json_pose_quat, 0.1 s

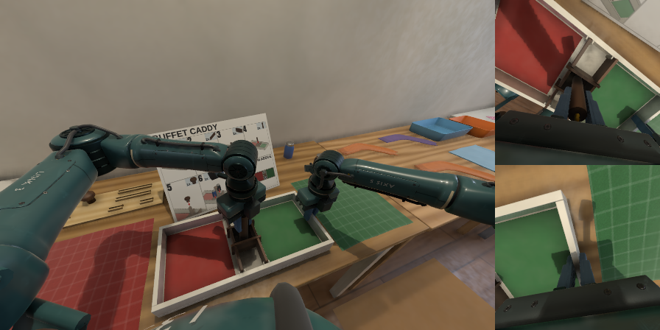R 476 -118 36, 0 0 -100, 50 -87 0, 10. L 362 79 104, 0 0 -100, 78 -63 0, 24. Base. Camera 114 17 497, 78 16 -61, 20 -98 0
{"right": {"position": [0.476, -0.118, 0.036], "rotation": [0.000, 0.966, 0.259, 0.000], "gripper": 0.010}, "left": {"position": [0.362, 0.079, 0.104], "rotation": [0.002, 0.902, 0.432, -0.001], "gripper": 0.024}, "base": [0.000, 0.000, 0.000]}

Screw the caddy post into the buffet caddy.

{"right": {"rotation": [0.001, 0.966, 0.259, 0.000], "gripper": 0.000}, "left": {"position": [0.363, 0.079, 0.101], "rotation": [0.003, 0.972, 0.235, 0.003], "gripper": 0.000}}
